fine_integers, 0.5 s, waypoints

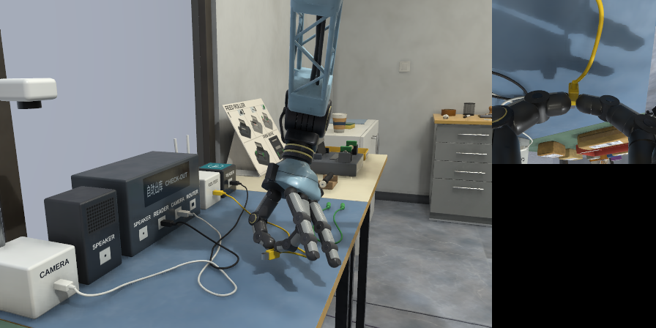R 635 -78 53, 24 43 -87, -73 67 13, 5, tips 0 -16 158, 30 118 163, 0 12 160, -30 118 163. Camera 603 678 382, 11 -97 -21, -99 -11 -1
63466,-7824,5341,-10464,24975,4405,466,0,-1562,15801,3034,11820,16257,0,1234,15995,-3034,11771,16281

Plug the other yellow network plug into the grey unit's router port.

62509,-6996,5076,-12298,24361,4807,0,0,-1285,15665,3034,11815,16262,0,823,15786,-3034,11797,16261
